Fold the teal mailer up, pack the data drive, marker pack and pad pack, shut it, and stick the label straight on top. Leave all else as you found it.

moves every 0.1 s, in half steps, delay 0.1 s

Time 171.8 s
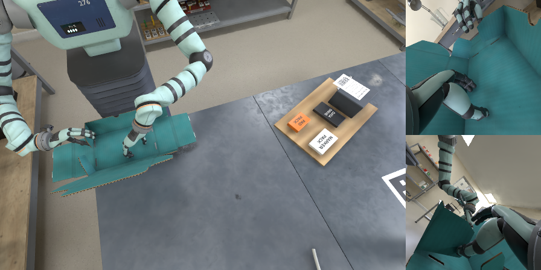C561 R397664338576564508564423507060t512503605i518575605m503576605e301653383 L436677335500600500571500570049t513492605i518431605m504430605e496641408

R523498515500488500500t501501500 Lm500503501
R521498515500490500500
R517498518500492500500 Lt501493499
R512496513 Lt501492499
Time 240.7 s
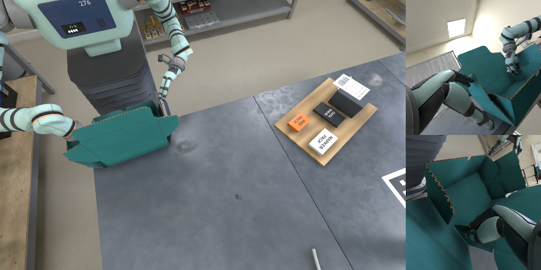C561 R407669329492595470592519534000t513533604i517543605m504543604e321634348 L461656380468567433497570571081t512509604i518411604m503413605e456653494

R498502501
R499504502 Li499500500
R499506502
R497506503 Li500501500
hold
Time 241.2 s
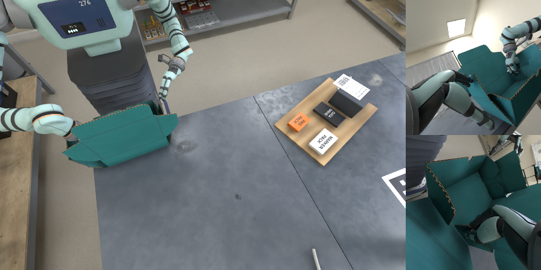C561 R407670330492595469592519534000t513533604i517543605m504543604e321634348 L461656380468567433497570571081t512509604i517411604m503413605e456653494

R498504501
R499506502 Li500501501
hold
R498504501
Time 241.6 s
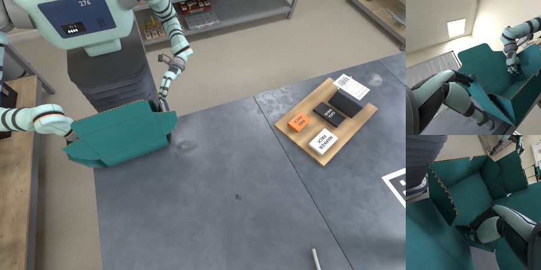C561 R407671330492595469592519534000t513533604i517543605m504543604e320635348 L461656380468567433497570571081t512509604i518412604m503413605e456653494

R498506499
hold
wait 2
L494500500499496498500
R498508501 L490498501499490498500e472498503
